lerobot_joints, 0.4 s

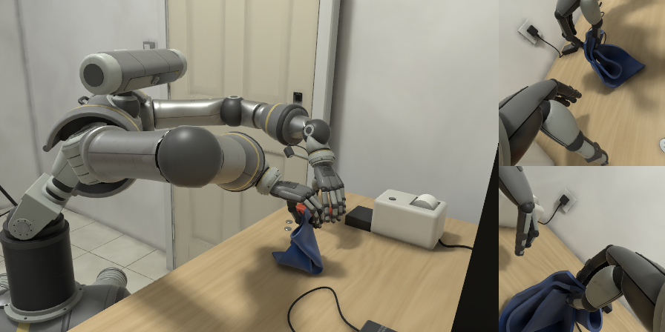R joints -25 123 56 134 31 -92 112, 690 -261 107, 37 -21 -91, 78 -45 42, 11, tips 14 18 105, 17 37 99, 3 48 105, -11 60 102, -23 64 92. L joints 133 7 -95 66 114 -55 -34, 755 -136 78, 0 0 -100, -9 100 0, 81, tips 13 10 103, 18 -89 104, 3 -90 105, -11 -90 102, -23 -87 86. Torso joints 86. Camera 419 -1068 500, 15 94 -30, 99 -15 3
{"right_j1.pos": -25.3, "right_j2.pos": 122.6, "right_j3.pos": 56.1, "right_j4.pos": 134.1, "right_j5.pos": 31.1, "right_j6.pos": -92.0, "right_j7.pos": 112.0, "right_grip.pos": 14, "right_thumb_x.pos": 14.0, "right_thumb_y.pos": 18.4, "right_thumb_z.pos": 105.1, "right_index_x.pos": 17.1, "right_index_y.pos": 36.8, "right_index_z.pos": 99.1, "right_middle_x.pos": 3.2, "right_middle_y.pos": 48.1, "right_middle_z.pos": 105.4, "right_ring_x.pos": -10.7, "right_ring_y.pos": 60.5, "right_ring_z.pos": 102.2, "right_little_x.pos": -23.2, "right_little_y.pos": 63.8, "right_little_z.pos": 91.5, "left_j1.pos": 133.0, "left_j2.pos": 7.3, "left_j3.pos": -94.8, "left_j4.pos": 65.6, "left_j5.pos": 114.1, "left_j6.pos": -54.8, "left_j7.pos": -33.5, "left_grip.pos": 100, "left_thumb_x.pos": 13.1, "left_thumb_y.pos": 10.3, "left_thumb_z.pos": 103.1, "left_index_x.pos": 17.7, "left_index_y.pos": -89.3, "left_index_z.pos": 104.1, "left_middle_x.pos": 3.4, "left_middle_y.pos": -89.8, "left_middle_z.pos": 105.2, "left_ring_x.pos": -10.7, "left_ring_y.pos": -90.1, "left_ring_z.pos": 101.9, "left_little_x.pos": -23.5, "left_little_y.pos": -87.1, "left_little_z.pos": 86.2, "t1.pos": 86.2}

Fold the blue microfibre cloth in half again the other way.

{"right_j1.pos": -25.2, "right_j2.pos": 122.7, "right_j3.pos": 56.0, "right_j4.pos": 134.1, "right_j5.pos": 31.1, "right_j6.pos": -92.1, "right_j7.pos": 111.8, "right_grip.pos": 13, "right_thumb_x.pos": 14.2, "right_thumb_y.pos": 18.9, "right_thumb_z.pos": 105.0, "right_index_x.pos": 16.9, "right_index_y.pos": 36.8, "right_index_z.pos": 99.4, "right_middle_x.pos": 3.8, "right_middle_y.pos": 47.6, "right_middle_z.pos": 105.2, "right_ring_x.pos": -10.2, "right_ring_y.pos": 61.3, "right_ring_z.pos": 102.7, "right_little_x.pos": -23.2, "right_little_y.pos": 63.9, "right_little_z.pos": 91.5, "left_j1.pos": 133.0, "left_j2.pos": 7.2, "left_j3.pos": -94.8, "left_j4.pos": 65.6, "left_j5.pos": 114.1, "left_j6.pos": -54.8, "left_j7.pos": -33.5, "left_grip.pos": 100, "left_thumb_x.pos": 13.9, "left_thumb_y.pos": 11.1, "left_thumb_z.pos": 103.0, "left_index_x.pos": 18.2, "left_index_y.pos": -93.7, "left_index_z.pos": 102.2, "left_middle_x.pos": 3.4, "left_middle_y.pos": -85.7, "left_middle_z.pos": 105.2, "left_ring_x.pos": -10.7, "left_ring_y.pos": -86.7, "left_ring_z.pos": 101.9, "left_little_x.pos": -23.6, "left_little_y.pos": -85.2, "left_little_z.pos": 87.3, "t1.pos": 86.2}
